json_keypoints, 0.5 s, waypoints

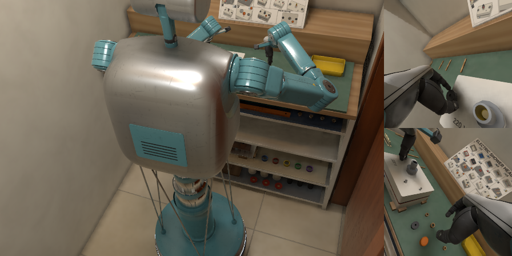R 499 -216 978, 0 0 -100, 94 34 0, 25, tips 15 19 124, 16 75 126, 6 44 74. L 539 93 935, 1 -1 -100, -59 -81 0, 20, tips 15 -23 124, 16 -71 125, 6 -44 74. Base. Camera -765 -413 1984, 60 29 -74, 32 -94 -10
{"right": {"points": [499.0, -215.7, 1098.4, 478.2, -223.6, 978.4, 520.3, -208.5, 978.4], "thumb": [15.2, 19.5, 124.3], "index": [15.7, 74.8, 125.6], "middle": [6.0, 43.5, 74.1]}, "left": {"points": [538.0, 94.0, 1054.6, 527.1, 77.2, 934.7, 550.5, 109.0, 934.6], "thumb": [14.5, -22.8, 124.4], "index": [15.6, -70.9, 125.4], "middle": [6.3, -43.7, 73.8]}, "base": [0.0, 0.0, 0.000]}

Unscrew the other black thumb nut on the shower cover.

{"right": {"points": [499.1, -215.6, 1098.5, 478.1, -223.2, 978.5, 520.3, -208.7, 978.5], "thumb": [15.6, 19.0, 124.3], "index": [15.7, 74.6, 125.5], "middle": [5.8, 43.9, 74.0]}, "left": {"points": [538.1, 97.1, 1054.3, 519.8, 87.7, 934.5, 556.6, 102.8, 934.2], "thumb": [14.7, -22.9, 124.5], "index": [15.6, -70.7, 125.4], "middle": [5.9, -43.2, 73.2]}}
